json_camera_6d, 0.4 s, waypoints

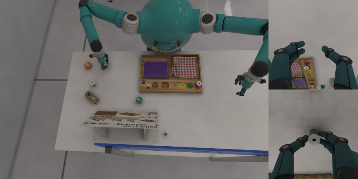R -210 -180 1360, 10 36 93, 5 -93 35, 24, tips 0 -20 146, 12 22 147, -12 19 146. L 600 -8 1074, 10 36 93, -22 92 -33, 46, tips 0 32 145, 12 -31 147, -12 -31 147. Base. Camera 1216, -9 -36 -93
{"right": {"position": [-0.210, -0.180, 1.360], "rotation": [-0.994, -0.009, 0.105, 0.046, -0.934, 0.354], "gripper": 0.024, "thumb": [0.000, -0.020, 0.146], "index": [0.012, 0.022, 0.147], "middle": [-0.012, 0.019, 0.146]}, "left": {"position": [0.600, -0.008, 1.074], "rotation": [0.971, 0.168, -0.170, -0.217, 0.917, -0.334], "gripper": 0.046, "thumb": [0.000, 0.032, 0.145], "index": [0.012, -0.031, 0.147], "middle": [-0.012, -0.031, 0.147]}, "base": [0.000, 0.000, 0.000]}

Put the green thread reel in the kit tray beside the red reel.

{"right": {"position": [-0.210, -0.180, 1.360], "rotation": [-0.994, -0.009, 0.105, 0.046, -0.934, 0.354], "gripper": 0.007, "thumb": [0.000, -0.011, 0.143], "index": [0.012, 0.016, 0.145], "middle": [-0.012, 0.013, 0.145]}, "left": {"position": [0.600, -0.008, 1.074], "rotation": [0.971, 0.168, -0.170, -0.217, 0.917, -0.334], "gripper": 0.046, "thumb": [0.000, 0.032, 0.146], "index": [0.012, -0.031, 0.147], "middle": [-0.012, -0.030, 0.147]}, "base": [0.000, 0.000, 0.000]}
